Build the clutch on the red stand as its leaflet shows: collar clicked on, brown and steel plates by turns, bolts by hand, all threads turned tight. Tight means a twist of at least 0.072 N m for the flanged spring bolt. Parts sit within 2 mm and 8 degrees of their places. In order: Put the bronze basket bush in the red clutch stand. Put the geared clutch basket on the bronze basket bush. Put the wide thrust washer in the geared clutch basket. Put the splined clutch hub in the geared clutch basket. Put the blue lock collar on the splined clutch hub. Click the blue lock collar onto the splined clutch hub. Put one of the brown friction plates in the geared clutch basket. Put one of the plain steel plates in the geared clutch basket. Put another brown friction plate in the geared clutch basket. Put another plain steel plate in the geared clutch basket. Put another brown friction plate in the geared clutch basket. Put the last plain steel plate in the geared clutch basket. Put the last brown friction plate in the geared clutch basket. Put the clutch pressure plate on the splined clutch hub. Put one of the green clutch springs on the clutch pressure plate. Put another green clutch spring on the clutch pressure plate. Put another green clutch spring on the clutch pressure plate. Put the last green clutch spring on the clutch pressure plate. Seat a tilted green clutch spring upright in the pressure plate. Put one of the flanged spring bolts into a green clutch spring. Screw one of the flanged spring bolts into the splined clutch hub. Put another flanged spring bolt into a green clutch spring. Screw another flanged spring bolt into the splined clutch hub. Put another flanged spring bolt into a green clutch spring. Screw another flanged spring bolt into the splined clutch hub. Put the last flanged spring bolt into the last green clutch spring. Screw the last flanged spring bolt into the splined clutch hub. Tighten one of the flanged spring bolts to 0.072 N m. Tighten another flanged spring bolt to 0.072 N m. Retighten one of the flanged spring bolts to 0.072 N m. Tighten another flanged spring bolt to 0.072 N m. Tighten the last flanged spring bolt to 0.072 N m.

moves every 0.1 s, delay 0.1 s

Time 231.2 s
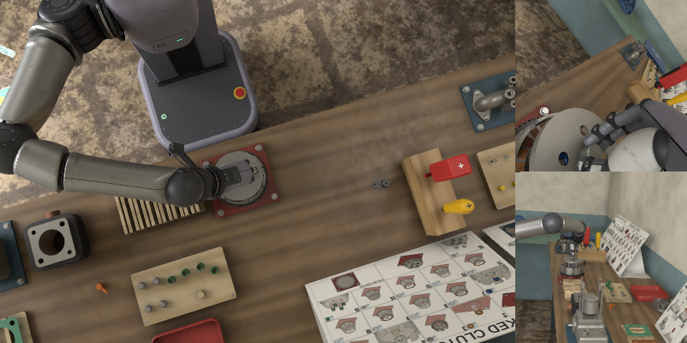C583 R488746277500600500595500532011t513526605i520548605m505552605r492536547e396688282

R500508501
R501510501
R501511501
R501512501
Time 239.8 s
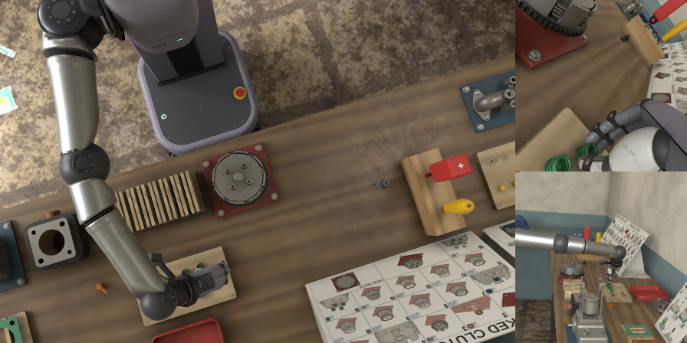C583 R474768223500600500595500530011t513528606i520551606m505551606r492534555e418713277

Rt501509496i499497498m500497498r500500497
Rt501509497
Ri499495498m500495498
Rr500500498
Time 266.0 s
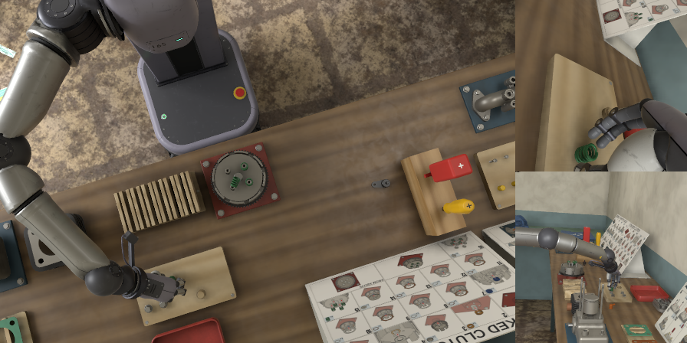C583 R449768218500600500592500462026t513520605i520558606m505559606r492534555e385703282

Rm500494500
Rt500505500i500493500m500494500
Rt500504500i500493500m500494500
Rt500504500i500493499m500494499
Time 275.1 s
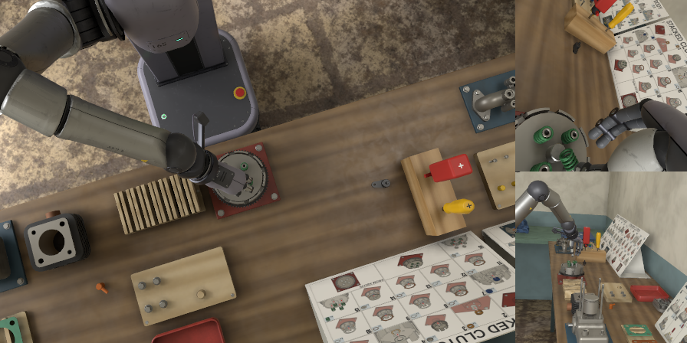C583 R486741274500600500590500457026t512520605i519559606m505559606r491534555e406657302

hold
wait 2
Rt500499500i500502500m500499499
Rt500492501i499509501m499493495
Rt500482501i497520501m499481481
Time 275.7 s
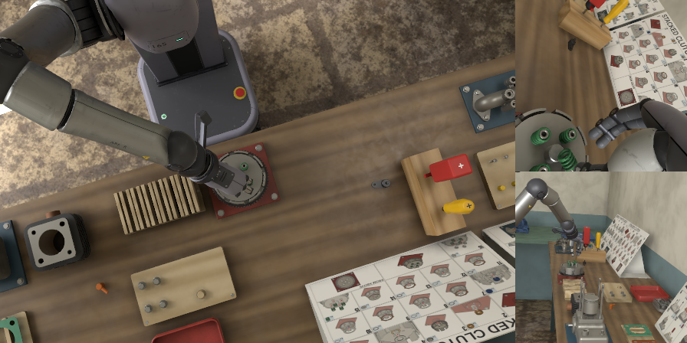C583 R486741273500600500589500454026t512520605i519559606m505559605r491534555e407656303

Rt501474499i495526499m499481469
Rt501476498i495522497m500485465
Rm501495475
Rt500492498m500499488
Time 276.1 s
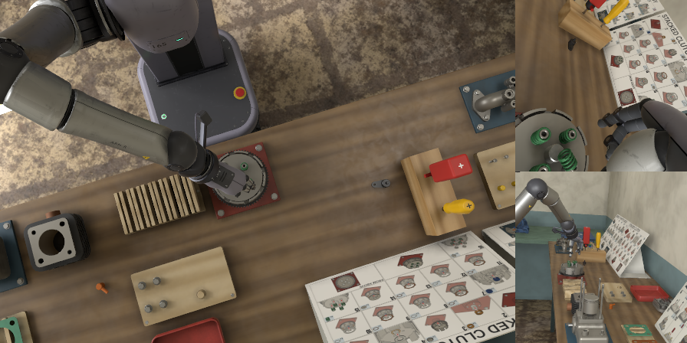C583 R486741273500600500589500454051t513497605i515585606m504538576r491534555e407656303

Ri499501499m500500495
Rm500500498
Re496503497
Re490509490
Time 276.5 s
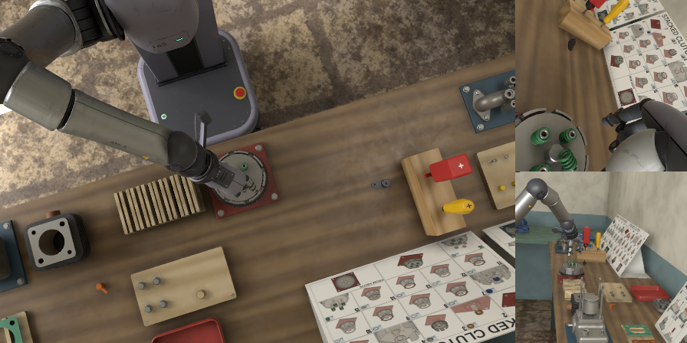C583 R486741273500600500589500454059t513490603i513587605m505537563r491534555e407656303

Re484515484
Re480521479
R500500501t500504501i500499500e479525478
R501501502495499501500t500515501i500490500e489515487
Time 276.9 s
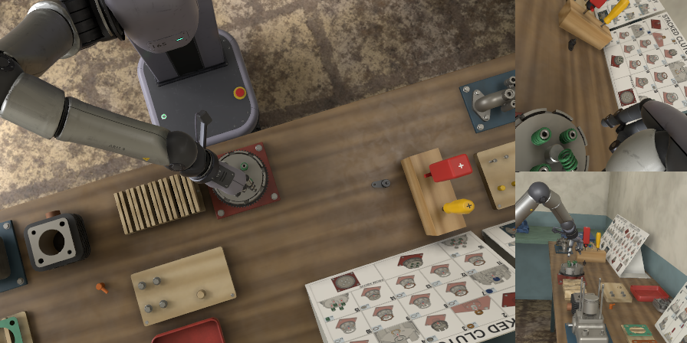C583 R486741273499600500589501454059t513489603i513585605m505537562r491534555e403660299

R502502505489497504500t500517501i500489500
R503503508484496507500t500514500
R504504510481495509500t500513500i500492499
R504506509481495509500t499514500i499488500
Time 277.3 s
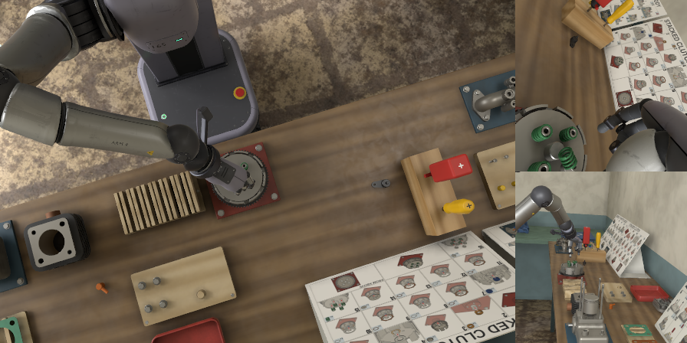C583 R486742274496599490590499457038t513505604i513574605m505537562r491534555e402661297

R503506509481495509500t500513500i500488500
R503506509481495508500t500506500i500491500
R503506509481495508500t500503499i500496499m500500499
R503506508480495508500t500501500i500496500m500500501
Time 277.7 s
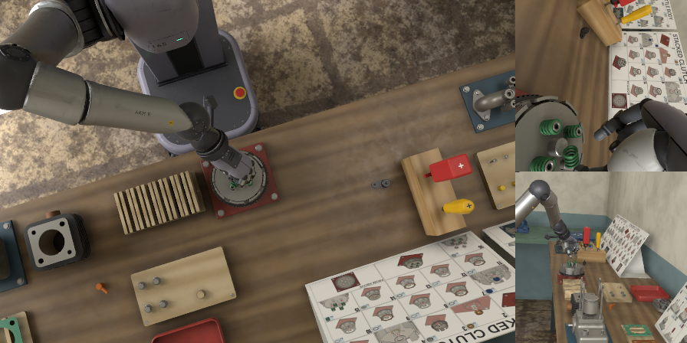C583 R487744276487594467593499462018t513518604i513562605m505537562r491534555e411657302

R503506508481495509500t500502500m500500501
R503504506485496507500i500497500m501500500
Rt500499500i499500500m500500499
Rt500501500i500498500
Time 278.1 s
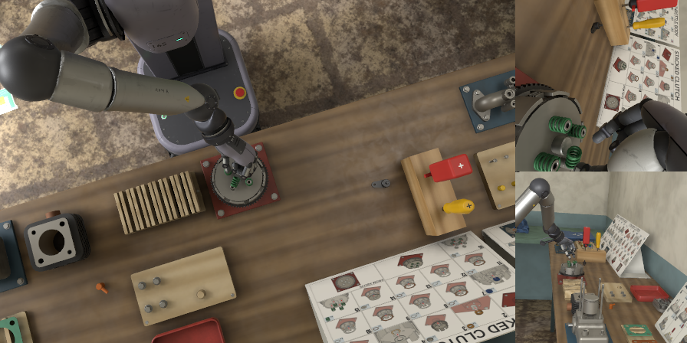C583 R488745278482583447595500468015t513520604i513559605m505537563r491534555e420655305

Rt500499500i499500500m499500500
Rt500502500i500498500
Rt500500501i499500500m500500501
R500501500t500502500i500497500
R499505498t500501500i500501500
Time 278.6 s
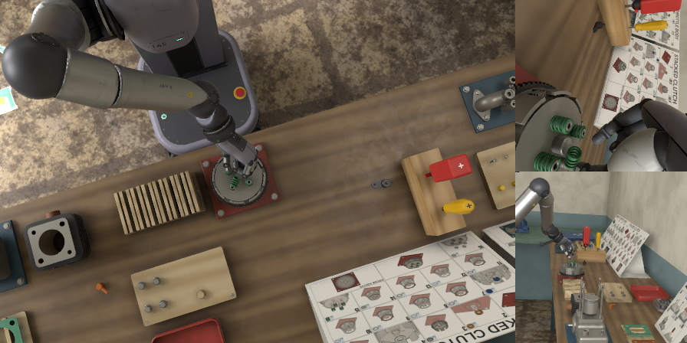C583 R488746278481581444595500468014t513520604i513557605m505536562r491534555e421655305

R498509496i501500500
R498511494i500501500
R498510494
R498509495
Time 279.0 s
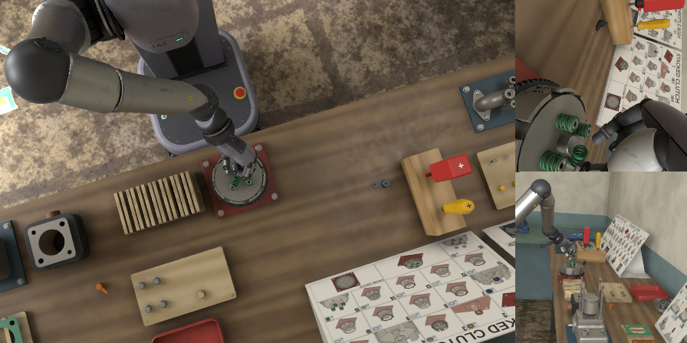C583 R487748277481581445595500468013t513521604i513557605m505537563r491534555e422657303

R499506496
R499504498
R500501499
hold
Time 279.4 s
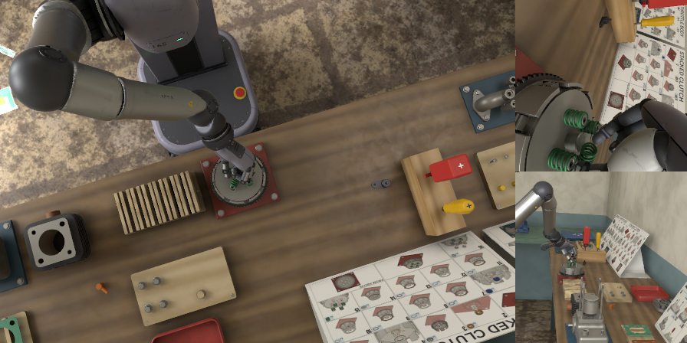C583 R487751276481581445595500468013t513522604i513558605m505537563r491534555e422659301

Rt500505500i500495500
hold
Ri500495500
Rt500504500i501494500
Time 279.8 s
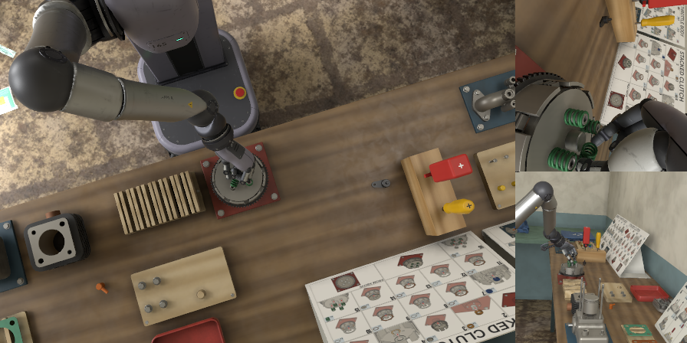C583 R487751275481581445595500468007t513525604i513554605m505537563r491534555e422659301

Rt500504500
Rt500501500i500498500
Rt500505498i500495498m500500498
Rt501506498i501493498m500500497r500500498
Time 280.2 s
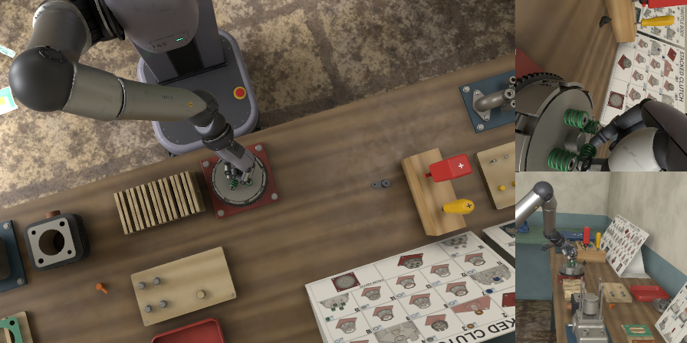C583 R487751275481581445595500468005t513526605i513552606m505537563r491534555e422659301

Rt500509498i501491498
Rt501508498i501492498m500500497r500500498
Rm500500497r500500498
Rr500500498
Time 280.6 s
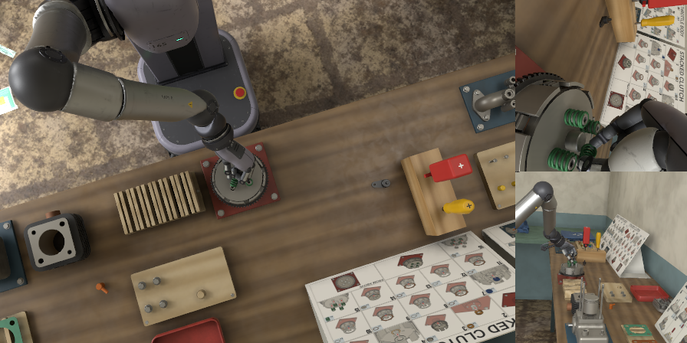C583 R487751275481581445595500468004t513527605i513551606m505537559r491534553e422659301

hold
Rm500500497r500500498
hold
R501497501
R501494502r500501499
R501489502501500499500
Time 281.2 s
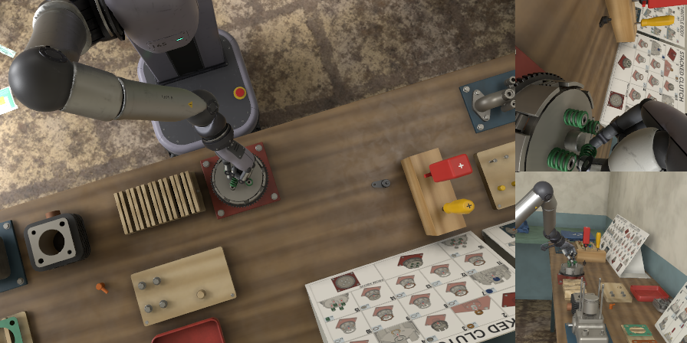C583 R487750275481581445595500468004t513527604i513551606m505537555r491534550e422659301

R500486501503500499500
R499487499508500497500
R499491496514500495500
R498495494519500494500
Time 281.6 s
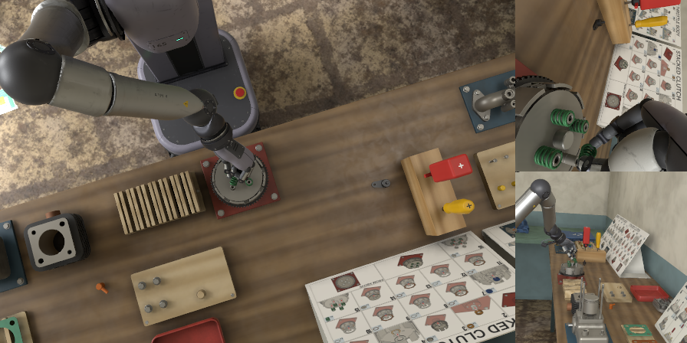C583 R487746276483584449595500468004t513527604i513551606m505537555r491535549e419656303

R497497493521500493500
R498497494522500493500
R498498494522500492500
R499498493522500492500e478512488
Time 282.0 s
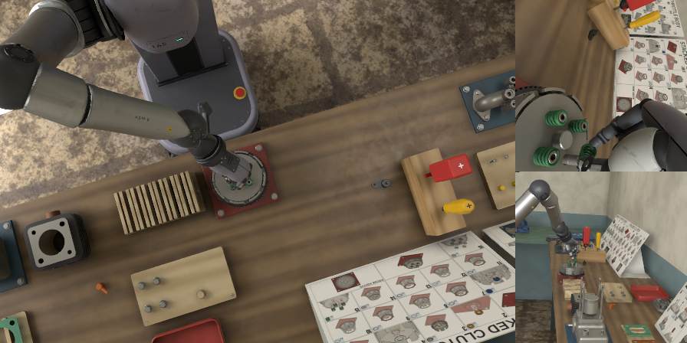C583 R486746274489595472595501468004t513527604i513551606m505537555r491535549e411657302

R499498493522500492500
R498498493522500492500
R497499493522500492500
R497499493522500492500
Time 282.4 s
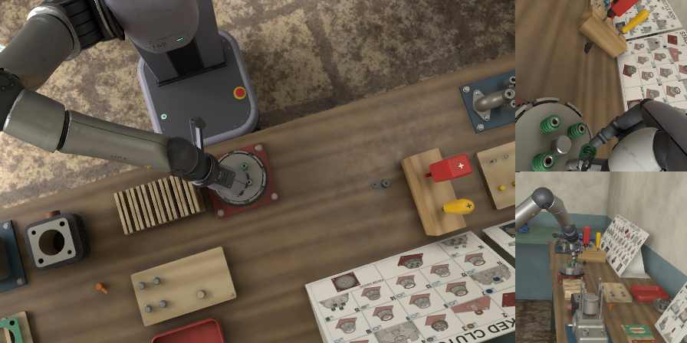C583 R486746273498600498595501468004t513527604i513551606m505537555r491535549e402664295

R497500493522500492500
R497500493522500493500
R497500494522500493500
R498500494522500492500
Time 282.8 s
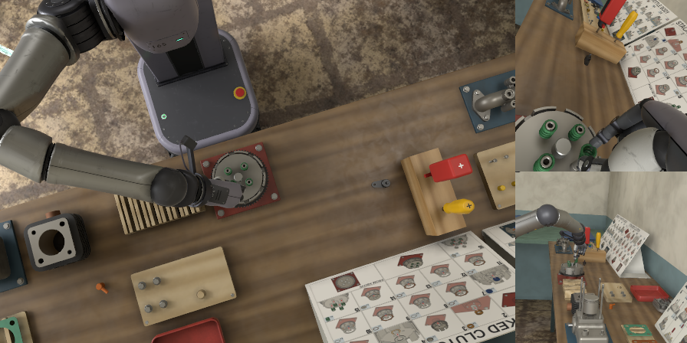C583 R485746271507597524595501469004t513527604i513551606m505537555r491535549e392680286

R498500494522500492500
R498500495517500494500
hold
hold
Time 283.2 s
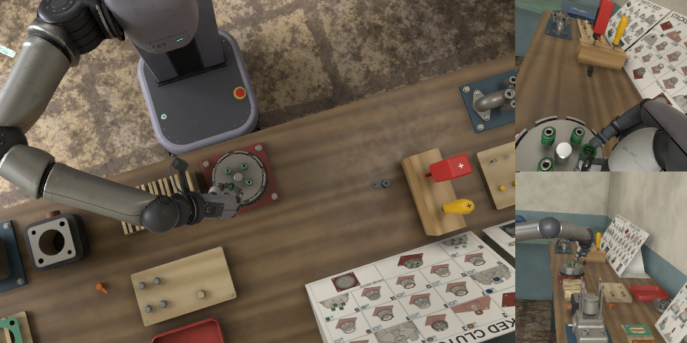C583 R484745269514587546595501469004t513527604i513551606m505537555r491535549e389692283

R501499502501500499500
hold
hold
R501501501501500499500
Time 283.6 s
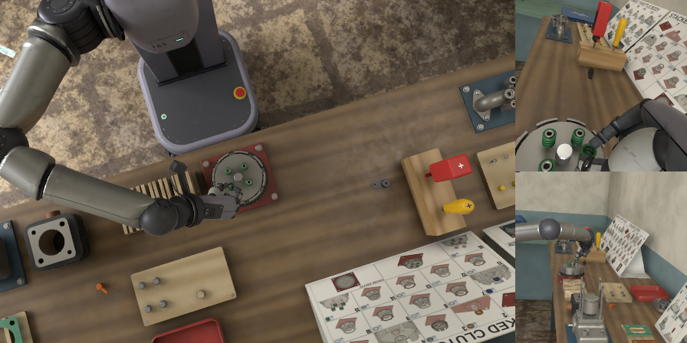C583 R484745269515586548595501469004t513527604i513551606m505537555r491535549e388693282

R502503501503500498500
R502504501504500497500
R502505500504500497500
R502505500503500498500
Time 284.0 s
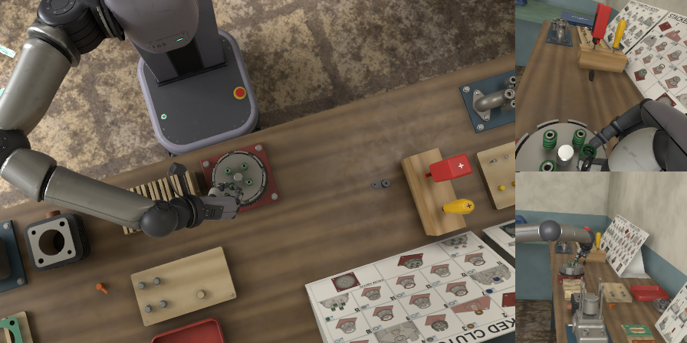C583 R485746269517584551595500469004t513527604i513551606m505537555r491535549e388695282

R502504501
R501504501
R501504501
R500505501
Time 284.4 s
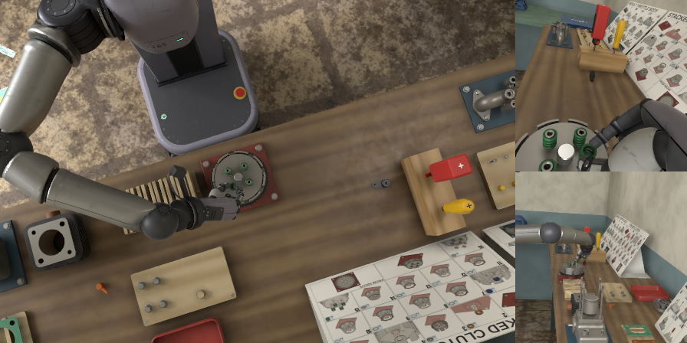C583 R485748269518583553595499469004t513527604i513551606m505537555r491535549e388697281

R501504501
hold
R501501501
hold
